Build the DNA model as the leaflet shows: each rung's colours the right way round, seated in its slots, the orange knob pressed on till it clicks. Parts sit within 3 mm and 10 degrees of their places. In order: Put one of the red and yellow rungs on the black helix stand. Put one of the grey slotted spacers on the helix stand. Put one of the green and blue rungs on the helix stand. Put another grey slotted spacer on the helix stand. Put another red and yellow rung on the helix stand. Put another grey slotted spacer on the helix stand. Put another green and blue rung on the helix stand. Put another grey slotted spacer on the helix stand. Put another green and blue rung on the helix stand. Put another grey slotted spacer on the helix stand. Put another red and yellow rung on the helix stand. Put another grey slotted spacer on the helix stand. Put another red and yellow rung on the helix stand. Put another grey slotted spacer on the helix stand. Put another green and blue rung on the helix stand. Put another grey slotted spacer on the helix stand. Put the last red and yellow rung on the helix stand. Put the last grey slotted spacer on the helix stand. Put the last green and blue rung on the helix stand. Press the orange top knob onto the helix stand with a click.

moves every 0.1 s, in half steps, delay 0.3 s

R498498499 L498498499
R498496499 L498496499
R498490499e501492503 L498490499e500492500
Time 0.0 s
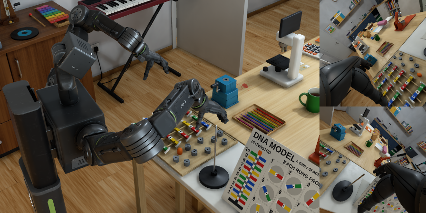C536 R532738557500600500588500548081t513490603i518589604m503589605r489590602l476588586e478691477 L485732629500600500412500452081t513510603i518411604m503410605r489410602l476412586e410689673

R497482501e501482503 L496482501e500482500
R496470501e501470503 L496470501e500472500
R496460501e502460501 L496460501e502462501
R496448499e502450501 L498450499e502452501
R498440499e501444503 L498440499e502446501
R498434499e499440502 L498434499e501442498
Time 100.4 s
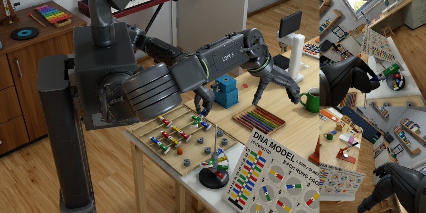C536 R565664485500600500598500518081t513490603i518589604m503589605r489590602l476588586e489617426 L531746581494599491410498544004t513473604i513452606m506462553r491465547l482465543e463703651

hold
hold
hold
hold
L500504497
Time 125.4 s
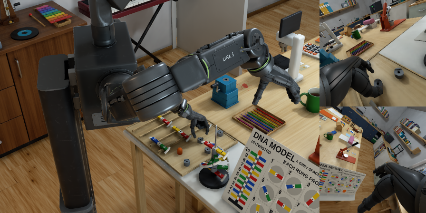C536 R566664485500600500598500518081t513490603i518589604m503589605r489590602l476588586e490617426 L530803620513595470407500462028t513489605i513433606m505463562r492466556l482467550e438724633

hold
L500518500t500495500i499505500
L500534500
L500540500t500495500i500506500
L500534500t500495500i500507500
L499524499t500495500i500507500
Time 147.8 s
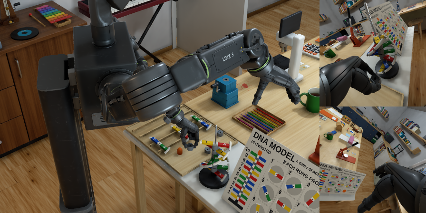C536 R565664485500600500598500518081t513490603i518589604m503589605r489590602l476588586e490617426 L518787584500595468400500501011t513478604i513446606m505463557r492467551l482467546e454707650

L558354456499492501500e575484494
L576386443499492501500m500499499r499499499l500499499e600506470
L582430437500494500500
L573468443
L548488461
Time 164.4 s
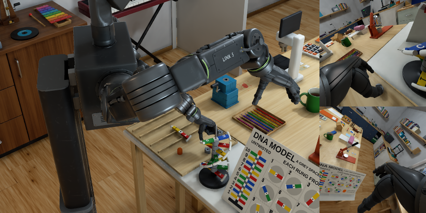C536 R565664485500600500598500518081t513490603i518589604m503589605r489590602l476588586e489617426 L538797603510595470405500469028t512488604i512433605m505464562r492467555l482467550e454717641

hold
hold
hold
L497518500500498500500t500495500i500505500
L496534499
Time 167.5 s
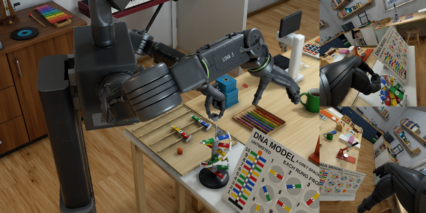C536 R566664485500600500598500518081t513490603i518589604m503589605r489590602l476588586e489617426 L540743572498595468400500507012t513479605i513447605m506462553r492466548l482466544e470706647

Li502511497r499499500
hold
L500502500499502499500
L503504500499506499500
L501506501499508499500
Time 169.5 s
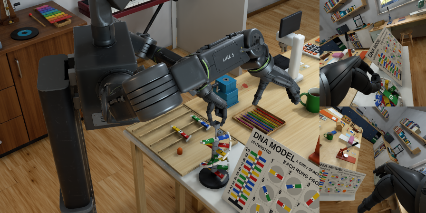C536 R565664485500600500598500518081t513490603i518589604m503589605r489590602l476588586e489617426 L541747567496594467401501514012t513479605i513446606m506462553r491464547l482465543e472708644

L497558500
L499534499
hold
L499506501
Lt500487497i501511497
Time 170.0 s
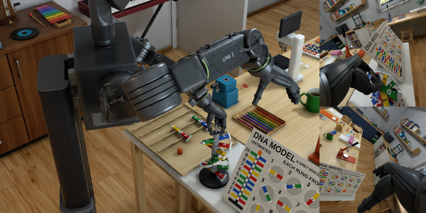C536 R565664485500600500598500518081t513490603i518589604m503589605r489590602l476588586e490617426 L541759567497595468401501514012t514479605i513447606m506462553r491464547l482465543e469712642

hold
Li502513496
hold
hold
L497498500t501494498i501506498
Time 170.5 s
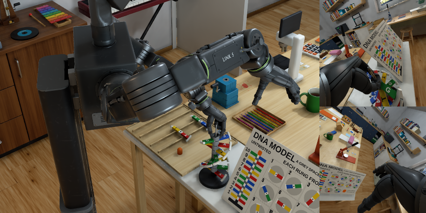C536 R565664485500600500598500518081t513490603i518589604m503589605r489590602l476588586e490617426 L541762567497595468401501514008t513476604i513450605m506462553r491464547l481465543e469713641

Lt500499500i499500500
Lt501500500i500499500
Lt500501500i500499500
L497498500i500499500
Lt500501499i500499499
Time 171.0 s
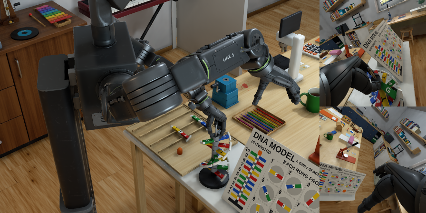C536 R565664485500600500598500518081t513490603i518589604m503589605r489590602l476588586e490617426 L541762567497595468401501514010t513478604i513449605m506462553r491464547l482465543e469713641

L499494499t500507499i500490499m500501504r500500501l500502502
L497488500t500512500i500485499r500502505l500501502
L495470509t500509500i500488500m500500505r500501504l500502505
L488454527500498500500t500502500i500496500m499500505l500500503
L469454567501492499500m499500505r501500502l500500502
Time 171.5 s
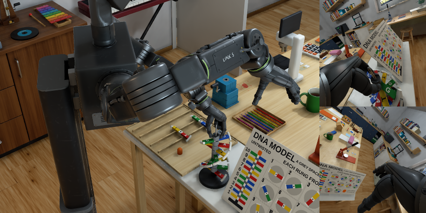C536 R565664485500600500598500518081t513490603i518589604m503589605r489590602l476588586e489617426 L541761567497595468401501514016t513482604i513444605m506463553r491464548l482465543e469713641

L448472605503486500500t500498500l501500501e431428570
L431504633507474501500m500500502r500500502l500500501
L423532645510464501500l500500501
L424562638513456501500r500500502l500500501
L427588629514452502500
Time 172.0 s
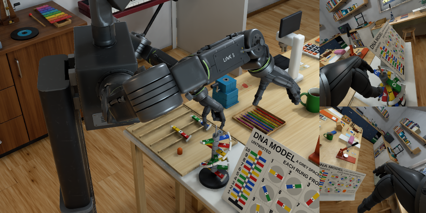C536 R566665485500600500598500518081t513490603i518589604m503589605r489590602l476588586e489617426 L537755576498595469401502510028t513488604i513433605m505463561r492466553l482467548e464706648

L432606621514450502500l501500501
L437616616514450505500
L438620615514450505500
L439622613514450505500
L438622612514450505500e472538477
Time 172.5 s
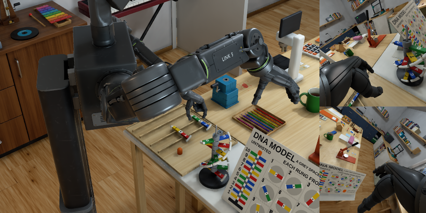C536 R565664485500600500598500518081t513490603i518589604m503589605r489590602l476588586e490617426 L523767603505597476402501481027t513488604i513433605m505463562r492466555l482467549e445696656

L441618609513452507500
L447602593513458507500
L458580573510468507500
L471552545507478504500
hold
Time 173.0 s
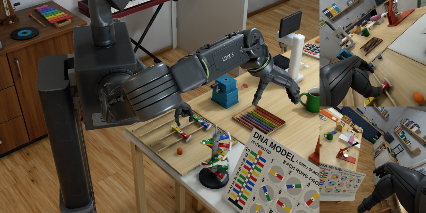C536 R565664485500600500598500518081t513490603i518589604m503589605r489590602l476588586e490617426 L512791626508599487413500450027t513488604i513433605m505463562r492466555l482467549e438701653

L493510507
hold
hold
hold
L499514499t500495500i500505500
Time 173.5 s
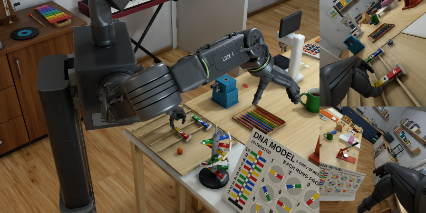C536 R565664485500600500598500518081t513490603i518589604m503589605r489590602l476588586e490617426 L507801636507599492422500438027t513488604i513433605m505463562r492466555l482467549e436706649

L497528497
L497536497i500505500
L497534497t500496500i500504500
L499524499i500504500
L499514499t500497500i500504500
L499506499t500496500i500504500
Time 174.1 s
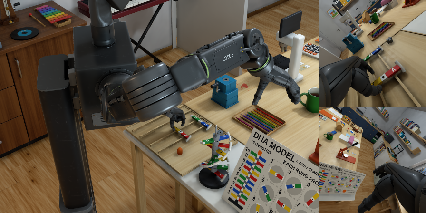C536 R565664485500600500598500518081t513490603i518589604m503589605r489590602l476588586e490617426 L506805636507599492422500437021t513484604i513438605m505463562r492466555l482467549e436709648

Lt499496500i499504500
L499502499t499496500i499504500
Lt499496500i500504500
Lt500496500i501505500
Lt500496500i500505500
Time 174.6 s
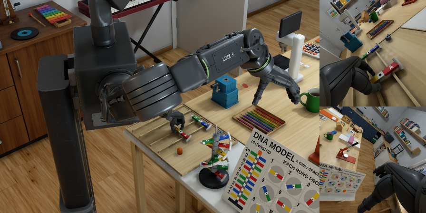C536 R565664485500600500598500518081t513490603i518589604m503589605r489590602l476588586e490617426 L506808636507599492422500437014t513479604i513443605m505463562r492466555l482467549e437711646

Lt500496500i500505500
L497494500t500496500i500505500
L497472500t501497499i501504499
L501446496500502500500t501492498i501508497m500500498r500500498l500500499
L512414476500514500500t501488496i502511495m500500497l500500498
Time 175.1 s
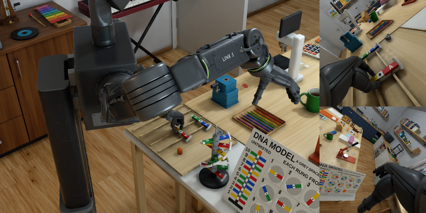C536 R565664485500600500598500518081t513490603i518589604m503589605r489590602l476588586e490617426 L507809636507599492422500437005t512474605i513449606m505463562r492466555l482467549e437712646

L526394450500528500500r500500498e514436543
L542384424500544500500t501487496i502512496m500500497r500500498l500500498
L550384407499554501500r500500498l501500498
L557386397499560501500m500500497r500500498
L558388392499564499500r500500498l500500498
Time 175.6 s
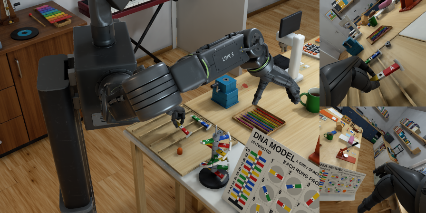C536 R565664485500600500598500518081t513490603i518589604m503589605r489590602l476588586e490617426 L508797633506600492419501442003t513473604i513451605m505463560r492466553l482467548e437704651

L561388389499566499500
L561388389499566499500m500500498r500500498l500500498
L562388388499566499500
L559388388497566500500m500500498r500499498l500499499
L561386387499566501500
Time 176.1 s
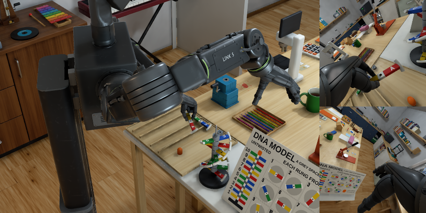C536 R565664485500600500598500518081t513490603i518589604m503589605r489590602l476588586e490617426 L519775613502600491403500478003t512473604i513451605m505463556r492466550l482467545e443697656

L562388385500566500500m500499498l500499499
L563402381499566499500e614512470
L563422381499562499500t502487496r499499499l500499499e621514460
L557450394499552499500
L546474414499538499500
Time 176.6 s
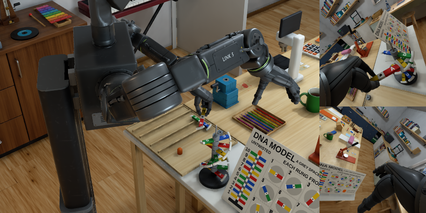C536 R565664485500600500598500518081t513490603i518589604m503589605r489590602l476588586e490617426 L532753591497600491402500522003t512473604i513451605m505463554r492465548l482466543e458697654

L528490444499522499500
hold
L501498490500504500500
hold
hold
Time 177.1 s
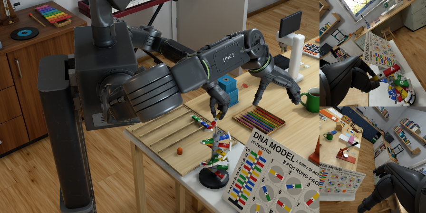C536 R566664485500600500598500518081t513490603i518589604m503589605r489590602l476588586e489617426 L543744572495599491415500552004t513473604i513451605m505462553r491464547l482465542e478701647

hold
L500508500497500500500
L500516500496500502500
L500522500494500503500
L499522501
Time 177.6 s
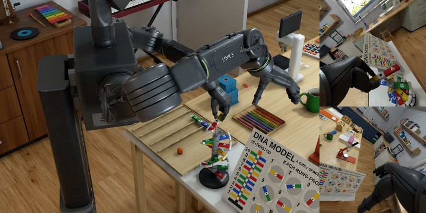C536 R565664485500600500598500518081t513490603i518589604m503589605r489590602l476588586e489617426 L543744571494599492416500554004t513473604i513451605m505462553r491464547l482465542e479701646

L497516500
L497508500500500500500
hold
hold
hold
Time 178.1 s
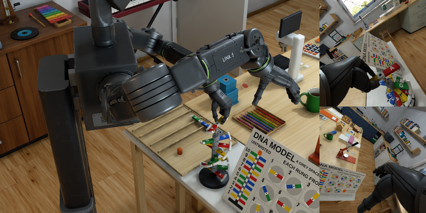C536 R565664485500600500598500518081t513490603i518589604m503589605r489590602l476588586e489617426 L543747570493599489416500554004t513473604i513451605m505462553r491464547l482465542e478702645

L497502500
L499510501
L499522501
L499542501
L497556500
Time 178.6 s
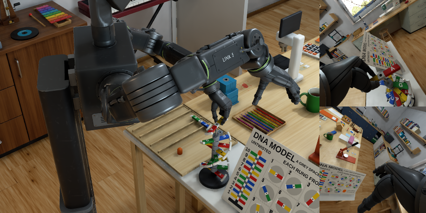C536 R565664485500600500598500518081t513490603i518589604m503589605r489590602l476588586e489617426 L543748570493599489416500554004t512473604i513451605m505462553r491464547l482465542e478703645

L497556500
L497544500
L497526500
hold
hold
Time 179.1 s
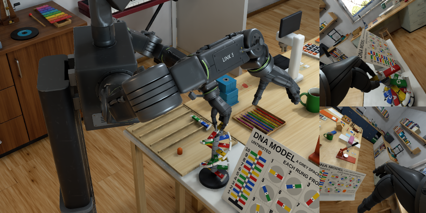C536 R565664485500600500598500518081t513490603i518589604m503589605r489590602l476588586e489617426 L543756571493599489416500554004t513473604i513451605m505462553r491464547l482465542e477706644

hold
hold
Lt501494498i501506498
L499498501t500499500i501500500
Lt500501500i500499500
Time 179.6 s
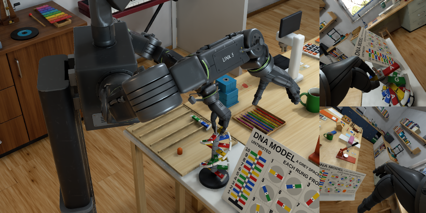C536 R565664485500600500598500518081t513490603i518589604m503589605r489590602l476588586e489617426 L543759570493599489416500554004t513473604i513451605m505462553r491464547l482465542e476707643

Lt500502500i500499500
Lt500502500i499498500
L497498500t500503500i499497500
L497494500t500507500i499491500m500502503r500502502l500501503
L497488500t500512500i499486500m500501503r501503503l500501502
L500468506t500511500i500487500m500501506r500501505l500502504
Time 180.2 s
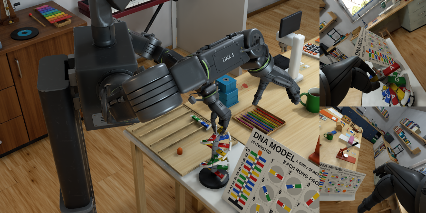C536 R565664485500600500598500518081t513490603i518589604m503589605r489590602l476588586e489617426 L543759571493599489416500554007t512475605i513449606m505462553r491464547l482465542e476707643

L503448517t500507500m500500505r500500504l500501502
L510448556500494500500m500500505r500501503l501502503
L515462603500486500500m500500503r500500502l501501503
L519480642497466500500m500500502r500500502
L521494664494448503500
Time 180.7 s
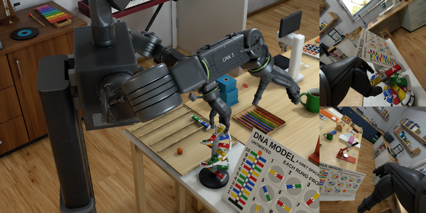C536 R565664485500600500598500518081t513490603i518589604m503589605r489590602l476588586e489617426 L543755571493599489416500554027t512488605i513433606m505464559r491466552l481467546e476705644

L520522668493432502500r500500502l500500501
L520554659493426502500r500500501
L518596635494424500500
L513626611494424500500e477546481
L508648590494422500500
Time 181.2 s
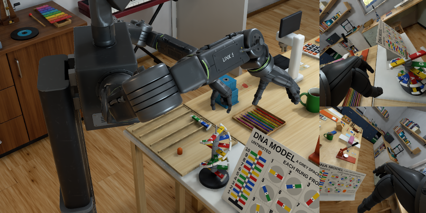C536 R565664485500600500598500518081t513490603i518589604m503589605r489590602l476588586e489617426 L548751597495599485405500532028t512489605i513433606m505464562r492467555l482468549e467696653

L505656579496422499500
L503662572496422496500
L505660568496426496500
L502640557497436497500
L498612542499450499500
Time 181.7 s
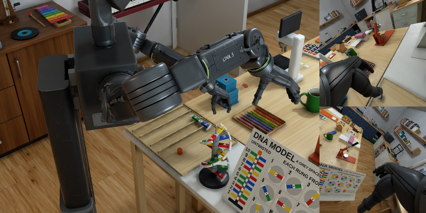C536 R565664485500600500598500518081t513490603i518589604m503589605r489590602l476588586e489617426 L551775620504598479402499480028t512489605i513433606m505464562r492467555l482468550e461705650

L496570524500468497500
L496538510
L499514501501494499500
hold
hold
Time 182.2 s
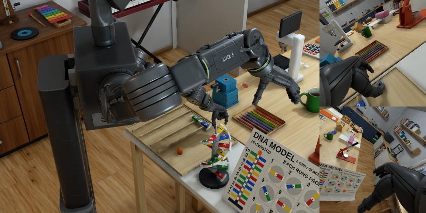C536 R566664485500600500598500518081t513490603i518589604m503589605r489590602l476588586e489617426 L553800632513597480418499442028t512489605i513433606m505464562r492467555l482468550e462721635

hold
L497518497t500495500i500505500
L497534497
L497542497t500495500i500505500
L498536496t500495500i500506500
